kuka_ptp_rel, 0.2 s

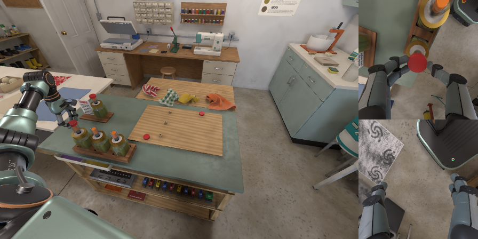R joints -41 8 86 6 -56 -50, 51 -299 640, -18 -4 -98, 61 78 -15, 126, tips 0 -75 146, 12 74 147, -12 74 147. L joints 31 66 50 52 -100 -8, 403 737 1078, 0 0 -100, -88 -47 0, 34, tips 0 25 145, 12 -27 146, -12 -25 146. Torso joints 822. Base. Camera 128 32 1588, 67 26 -69, 37 -93 0

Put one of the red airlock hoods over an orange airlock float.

L: PTP_REL {A1 0.13, A2 -0.25, A3 -0.37, A4 -0.30, A5 0.24, A6 -0.22}
L: GRIP(19.3)
